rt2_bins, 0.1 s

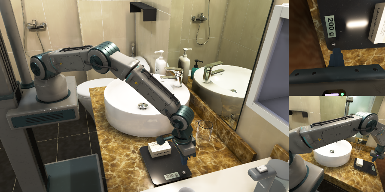R 555 -493 71, 15 -1 -99, 0 100 -1, 0. Camera 210 -1033 730, 26 82 -50, 95 -30 1

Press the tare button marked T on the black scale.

0 129 126 121 129 128 128 255
